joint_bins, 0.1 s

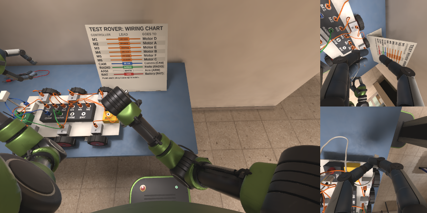R joints -51 18 107 -18 -96 -149, 409 150 989, -13 -1 -99, -96 -24 12, 0, tips 0 -9 143, 12 -4 141, -12 16 147. L joints 50 31 110 70 -92 149, 548 496 1196, 50 -32 -81, 77 -26 58, 25, tips 0 21 146, 12 -20 147, -12 -21 146. Torso joints 658. Base. Head -1 60. Camera 100 1 1647, 50 -1 -87, -3 -100 0

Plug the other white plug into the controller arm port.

128 132 120 137 147 132 0 128 128 128 128 128 128 128 128 128 128 128 128 128 128 128 49 128 128 128 128 128 128 128 128 128 128 128 128 128 128 128
